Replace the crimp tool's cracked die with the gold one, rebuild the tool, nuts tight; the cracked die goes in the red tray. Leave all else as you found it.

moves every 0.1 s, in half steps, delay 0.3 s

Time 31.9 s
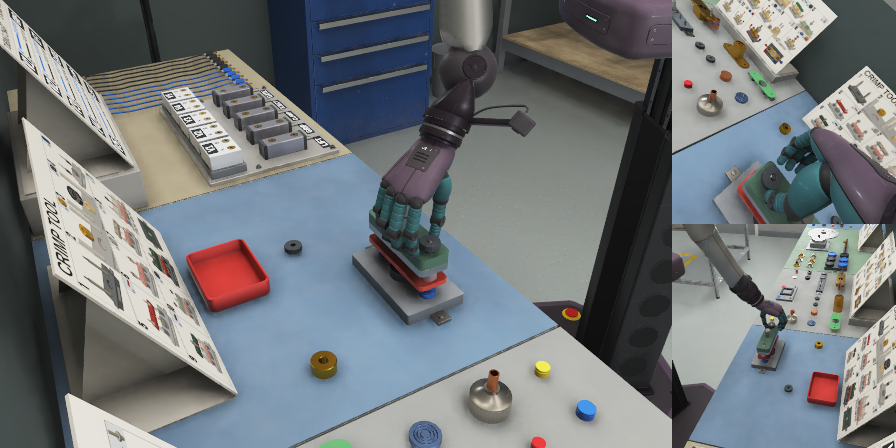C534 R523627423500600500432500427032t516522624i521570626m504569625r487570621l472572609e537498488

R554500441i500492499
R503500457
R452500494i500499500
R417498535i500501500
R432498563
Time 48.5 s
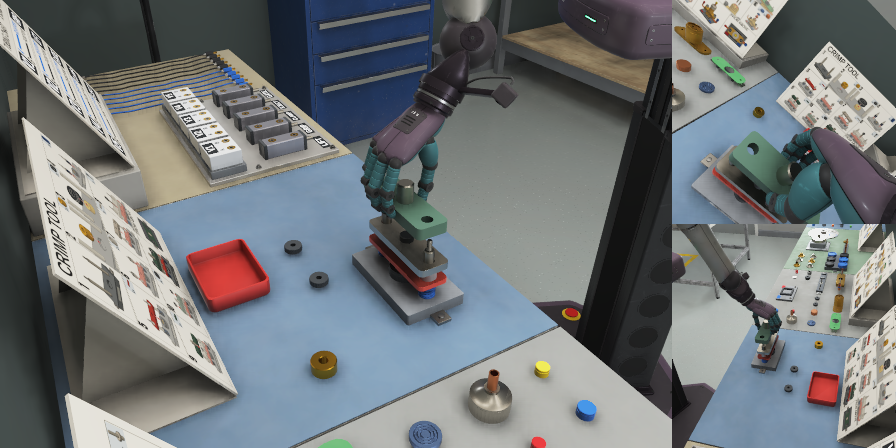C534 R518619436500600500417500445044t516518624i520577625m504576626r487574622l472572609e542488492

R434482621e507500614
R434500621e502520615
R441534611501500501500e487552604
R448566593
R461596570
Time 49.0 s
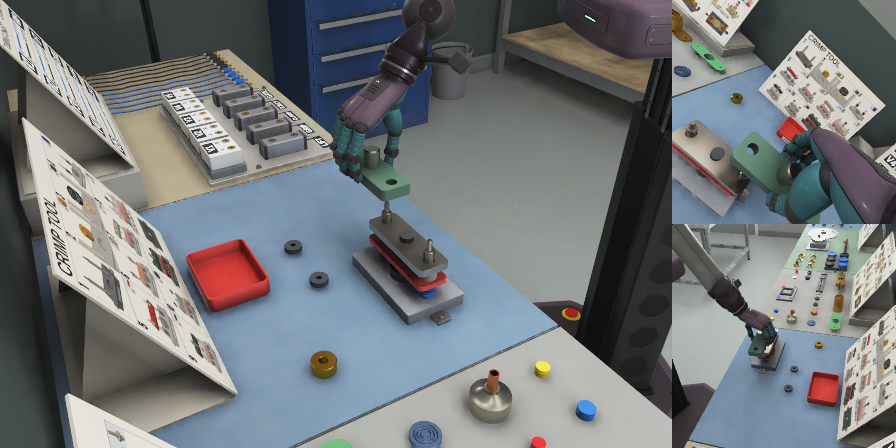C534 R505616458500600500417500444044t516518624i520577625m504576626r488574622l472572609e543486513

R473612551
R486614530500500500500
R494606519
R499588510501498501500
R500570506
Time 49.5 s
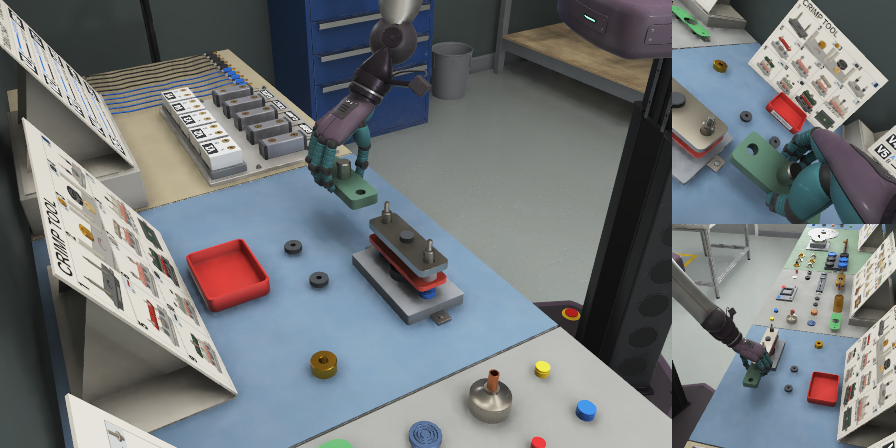C534 R496636473500600501417501444044t516518624i520577625m504576626r488574622l472572609e536507528

R500550503
R503532500
R503516500
R503502500
Rt500541485i500476494
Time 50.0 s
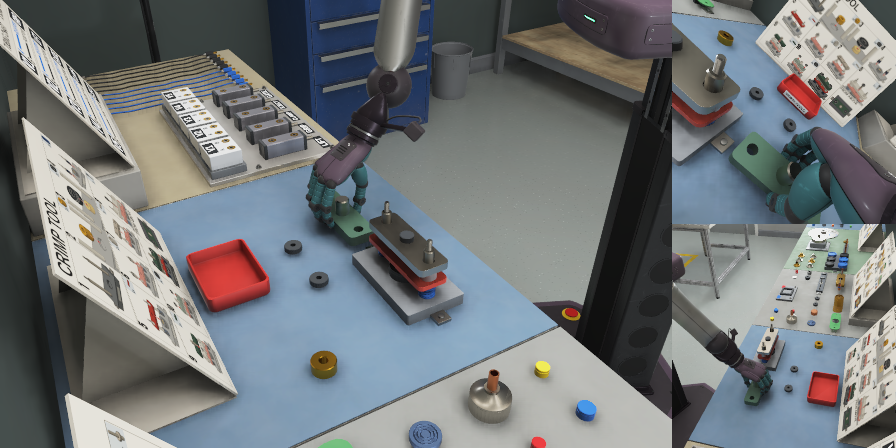C534 R496652474500600501418501443044t516518624i520577625m504576626r488574622l472572609e533521530

hold
hold
R501500501t499522495i500488498m500492498r500497499
R501498501t501500500i499500500m500499500r500499500
R501488501t500498500i500502500m500502500r500502500l500502500
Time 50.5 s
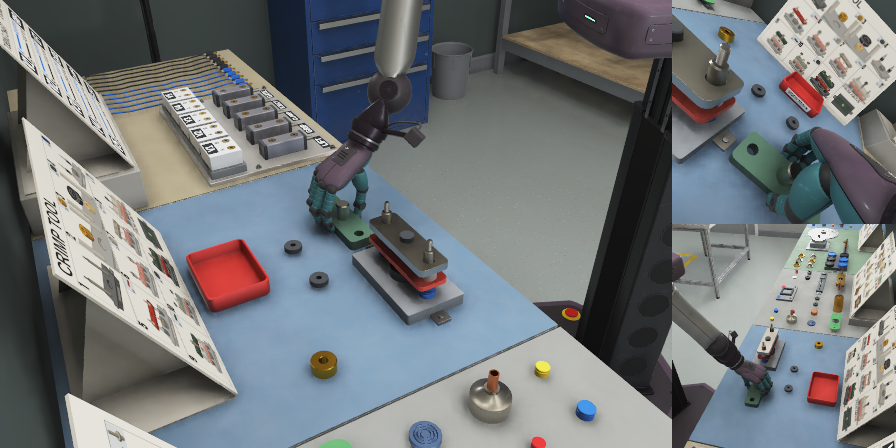C534 R496654474500600501418500443044t515517624i521577625m504576626r488574622l472572609e533523530

R503476500t500497500i500504500m500504500r500505500l500505500
R507458495t500490499i500510500m500510499r500511500l500515500
R512444487t500489500i500510500r500510500l501511500
R522432466t500494500i500503500m500505500l501506500e506434473
R534426444499500499500t499500500l500503500e505428453
R547426421t499503500e504426430
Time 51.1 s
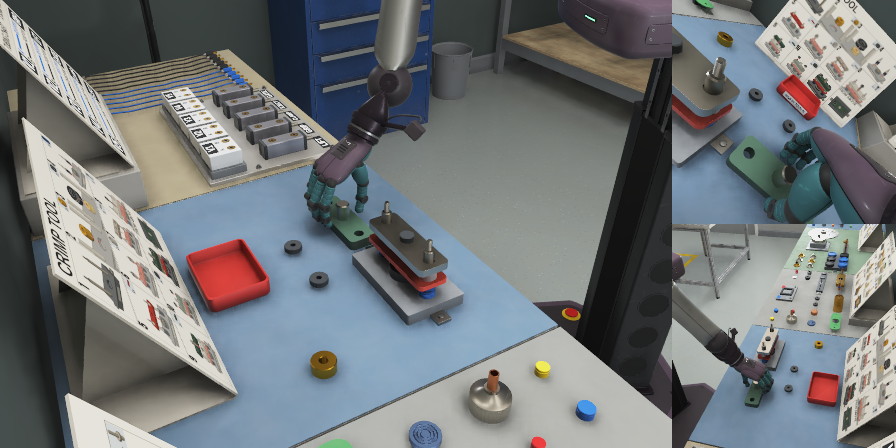C534 R496648473499600501418500443064t516507624i521587626m504585625r488584622l473584610e533518528

R556428408499502499500m500499500e505426411
R561432399e509428400
R564438396t500501500e512438397
R564448396
R563462398
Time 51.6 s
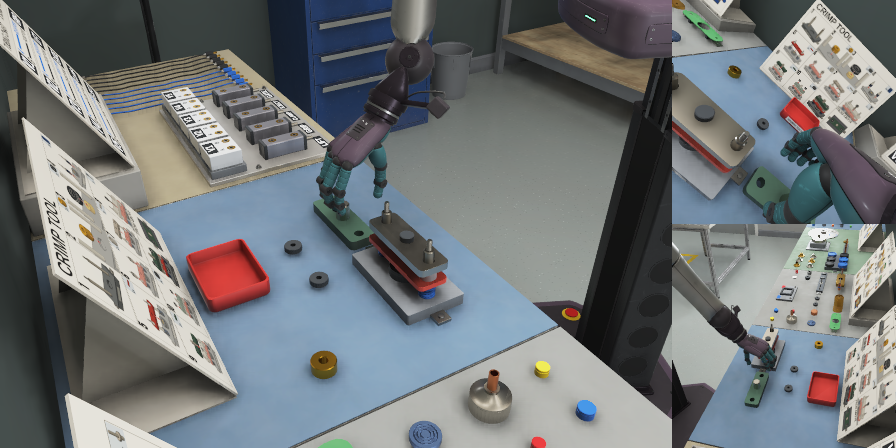C534 R505633458500600500417500444063t515508624i521586626m504585626r488586622l473587609e534503514

R556486408
R547512424
R533534449
R520546472497502500500
R509544490
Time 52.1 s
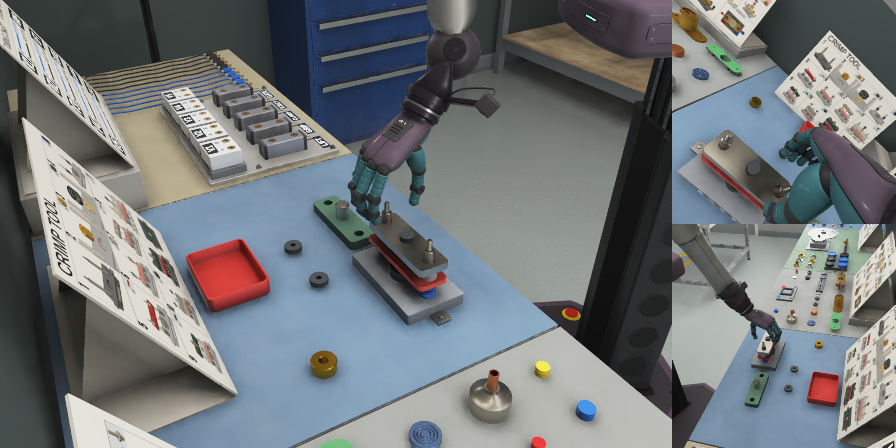C534 R518627437500600501417500444063t515508624i521586626m504585626r488586622l473587609e536496494

R504534498
R501520501
R501508501
hold
hold
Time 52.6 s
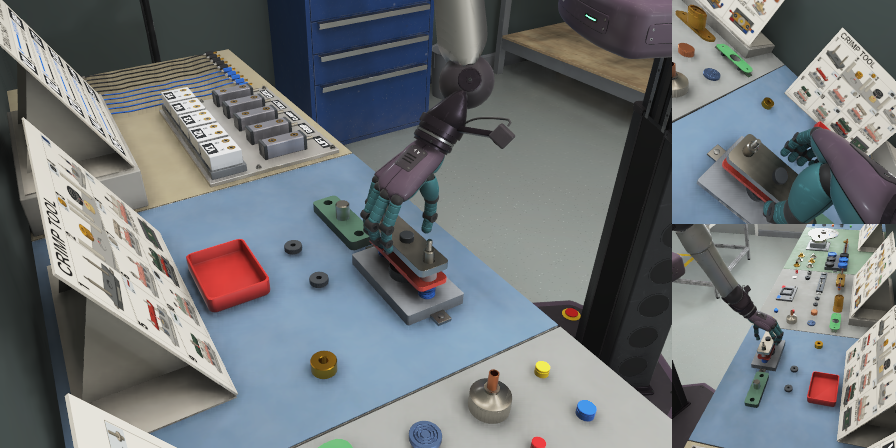C534 R520635433500600499417500445063t515508624i521586626m504585626r488586622l473587609e533505490

R501500501t500505500i500496500m500495500r500495500l500496500
R501502501
Rt500505500i500496500m500495500r500495500l500497500
Rt500504500i500495500m500495500r500495500l500497500
Rt500504500i500495500m500495500r500495500l500497500
Rt500504500i500495500m500495500r500495500l500497500
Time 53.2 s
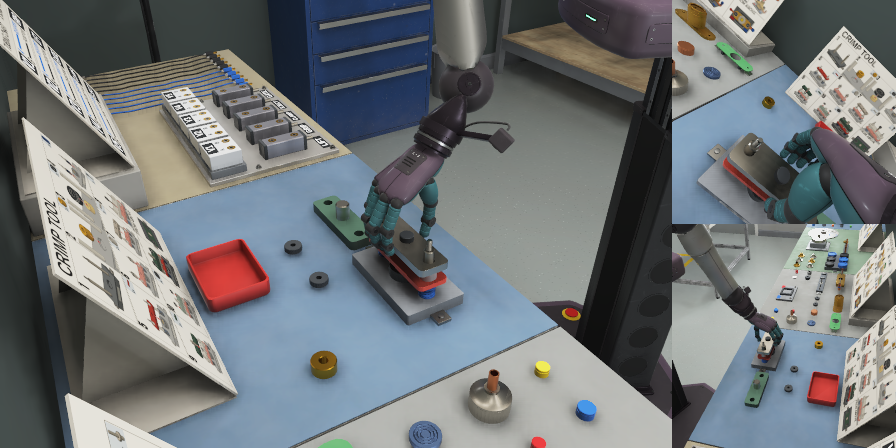C534 R520636433500600499417500445054t515513624i521582626m504580626r488581622l473583610e533506490

Rt500499500i500499500m500494500r500495500l500497500
Rt500509499i500495499m500497499r500496500l500494500
Rt501521496i500490498m500496498
Rt502530493i500486497m500494497r500496499
Rm500493498r500495499
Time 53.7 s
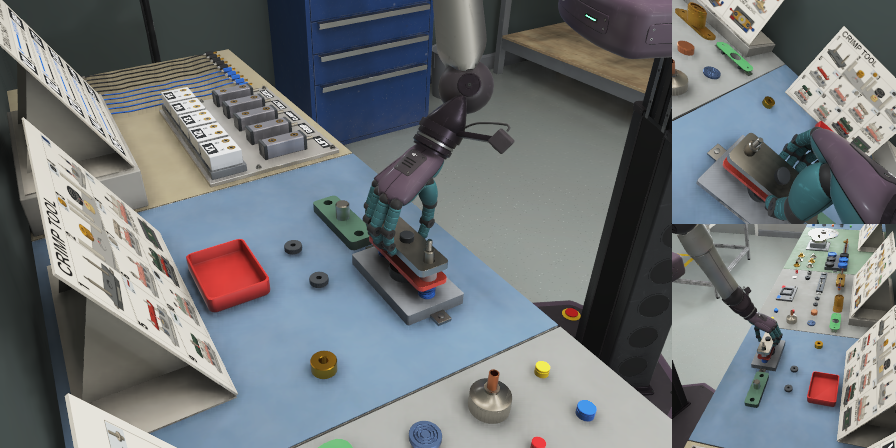C534 R520636433500600499417500445047t515514624i521578625m504575626r488574622l473577610e533506490

Rt502529493i500484497m500490498l500498500
R501490501
R501480501
R501466501
R501452501
R501444501e520450505
R501438501e524448506
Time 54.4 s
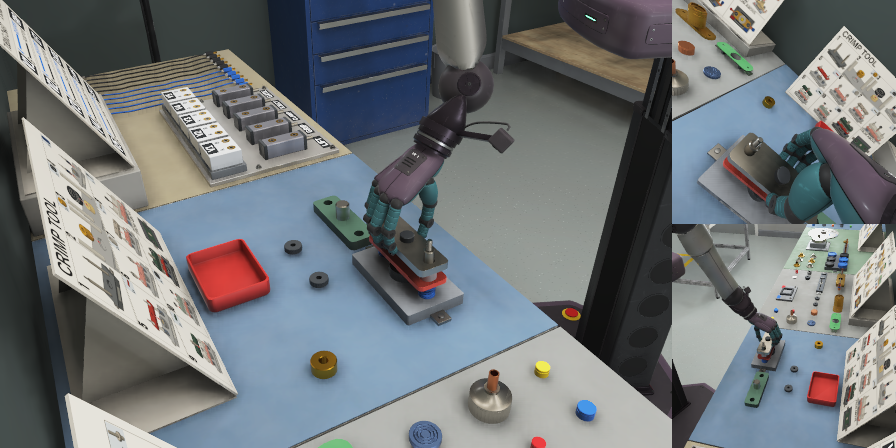C534 R520635433500600500417500445045t516517624i521577625m504575625r488574622l473573610e534504490

R501440501
R501446501
R503462503
R501478501
hold
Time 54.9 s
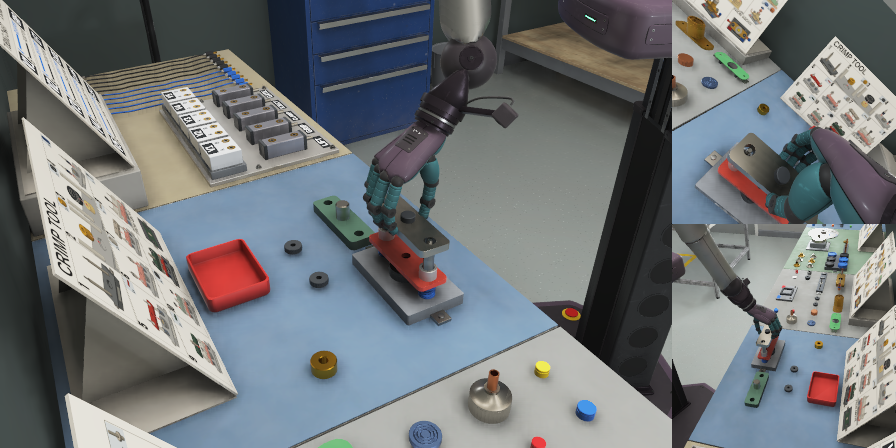C534 R520625433500600499417500445045t516517624i521577625m504575625r488573622l473573610e538494492

hold
hold
Rt500529493
R503486506
R503474511
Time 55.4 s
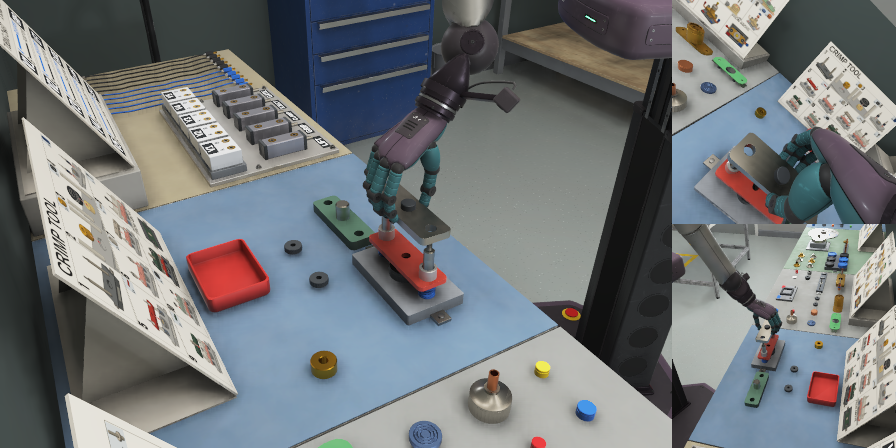C534 R520622433500600499417500445045t516516624i521577625m504575625r488573622l473573610e539492491

R507464528500498500500
R510462552
R515470579
R518484602
R522502616
R522522622e495530619
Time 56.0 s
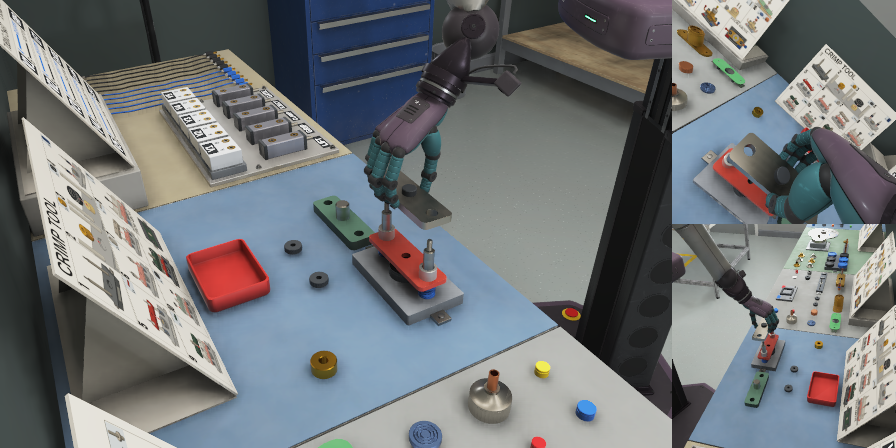C534 R521616440500600500417500444045t516517624i521577625m504575625r488573622l473573610e542486498

R521546614e485558618
R518572597e476586607
R515592573499498499500e470606581
R511606550
R509606532
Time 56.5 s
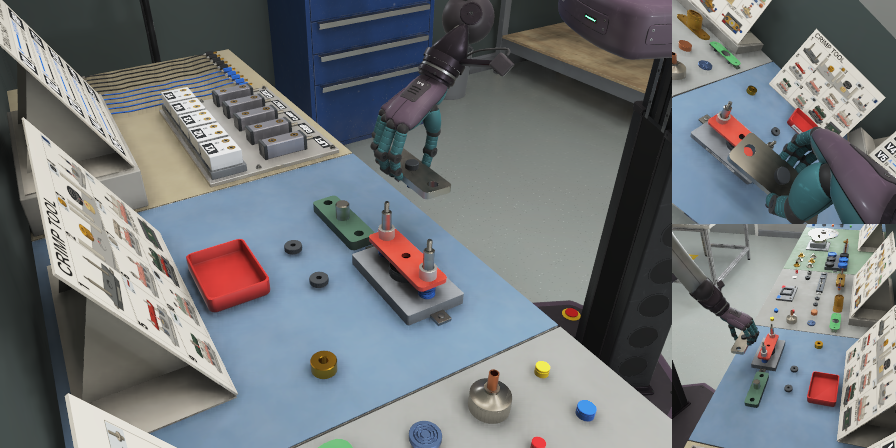C534 R525623463500600500417500444045t515516624i521577625m504575625r488573622l473573610e540493521

R505600518
R503586508
R503570503
R504552501
R501536501
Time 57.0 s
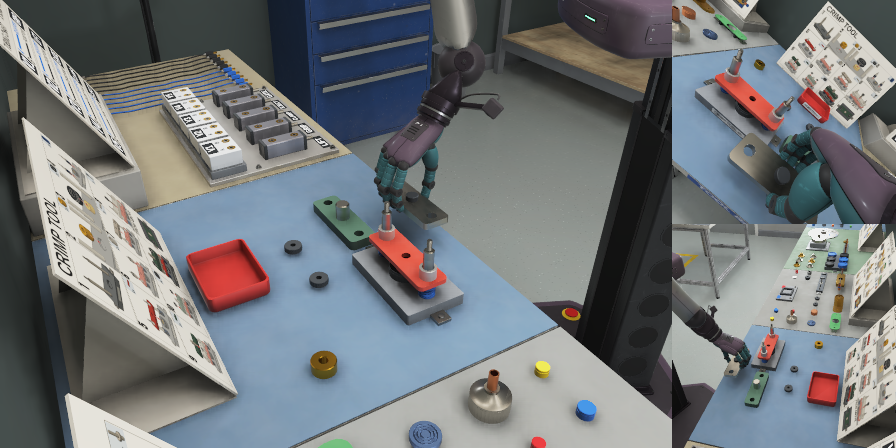C534 R526643470501600499418500443045t515516624i521577625m504575625r488573622l473573610e535512529

R501522501
hold
hold
Rt499529493m501491498r501495499
hold
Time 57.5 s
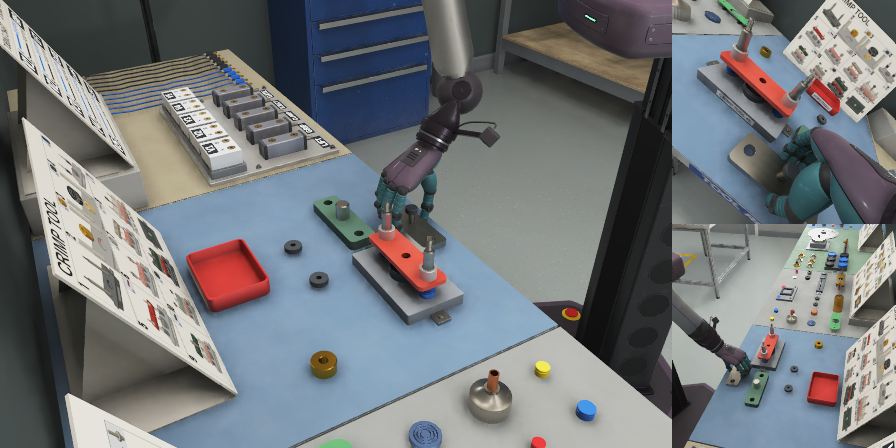C534 R526654470501600499418500443045t515516624i521577625m504575625r488573622l473573610e532525529

hold
R501498501t499515498i500492499m500495499r500497499
R501496501t501500500i499500500m499500500r499500500
R501488501t500498500i500502500m500502500r500502500l500502500
R501476501t500497500i500504500m500504500r500504500l500505500
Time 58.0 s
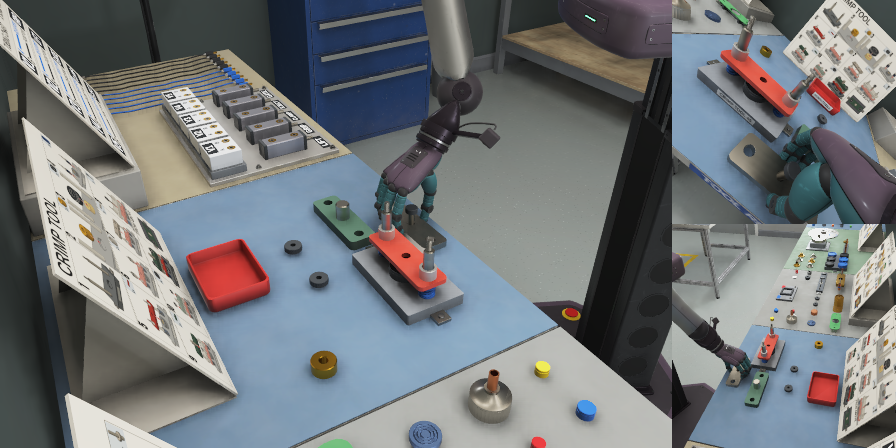C534 R526654470501600499418500443046t515516625i521577625m504575626r488574622l473573610e532525529

R503458500t500491500i500510500m500510500r500512500l500514500e507462507
R501442499t500492500i500508500m500508500
R501420496t500496500i500503500l500508499
R500404492
R499388480t500501500
R497382468t500501500
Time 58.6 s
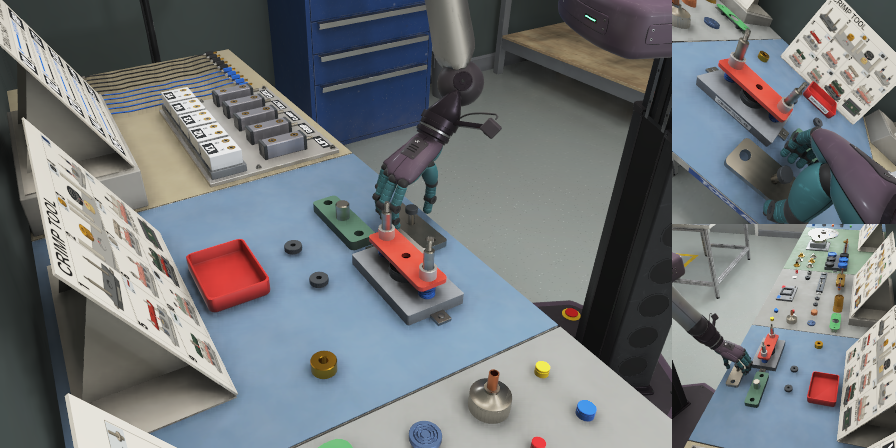C534 R526648470501600499418500443063t515507625i521586625m504584626r488584622l472586610e533520530

R493384448
R491396427
R487422404e526420400
R486452387501502501500e513452387
R483490385
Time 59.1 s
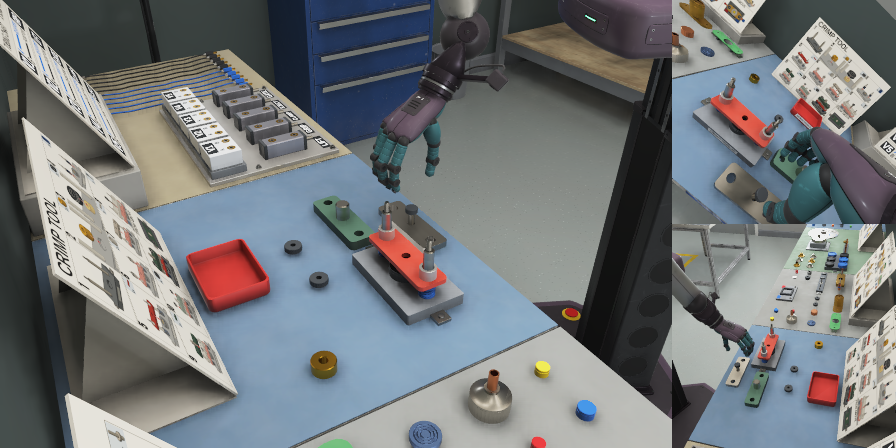C534 R525626465500600499418500443063t515508625i521585625m504585626r487586622l472588609e539496523

R484524389
R487560410
R491584432
R495594458
R497592476
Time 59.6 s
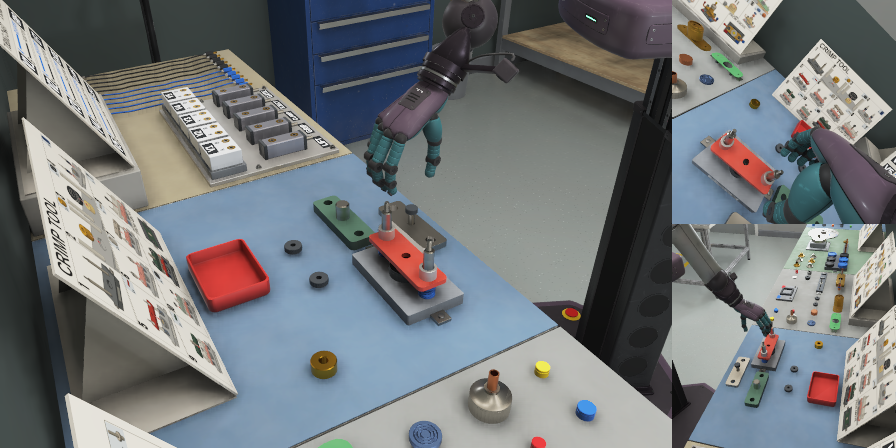C534 R521619441500600500417500444063t515508625i521585625m504585626r487586622l472588609e540490497

R499580489
R503566497e477574496
R503548500e483556501
R501534501
R501518501
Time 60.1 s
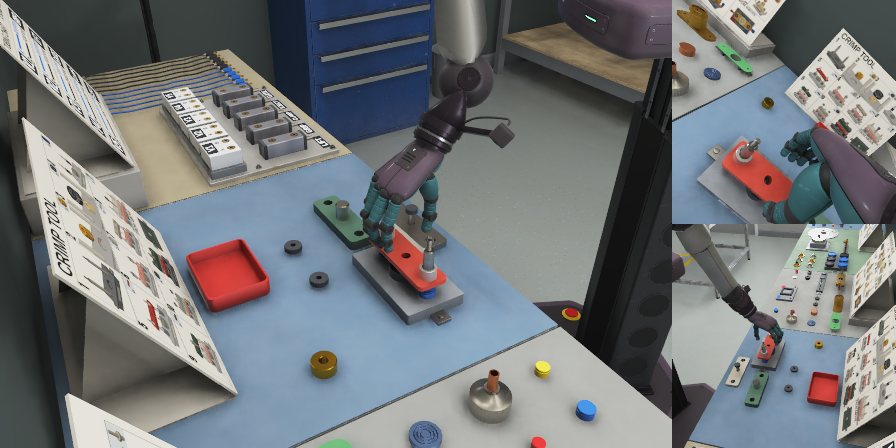C534 R520637433500600500417500444063t515508625i521585625m504585626r487586622l472588609e532508490

hold
hold
hold
R501500501t500504500i500495500m500495500r500495500l500494500
R501502501
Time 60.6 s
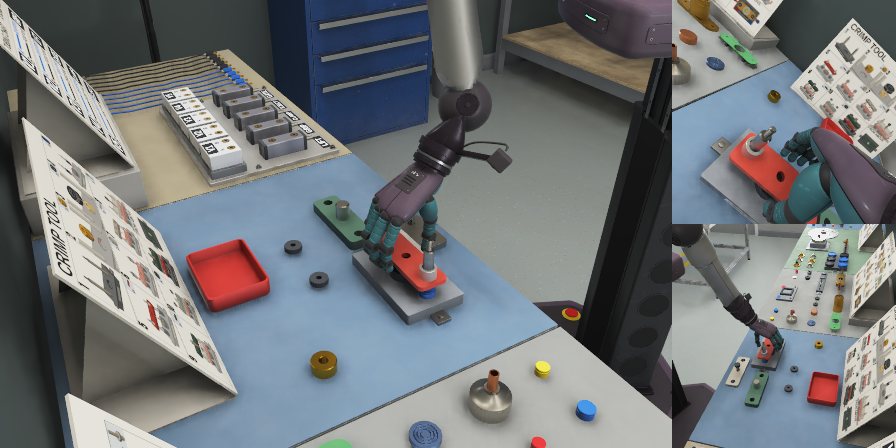C534 R520643433500600500417500444063t515508625i521585625m504585626r487586622l472588609e531513490

Rt500504500i500495500m500495500r500495500l500495500
Rt500504500i500495500m500494500r500495500l500495500
Rt500504500i500495500m500494500r500495500l500495500
Rt500504500i500495500m500494500r500495500l500495500
Rt500504500i500501500m500499500r500495500l500495500
Rt500505499i500497500m500498499r500495500
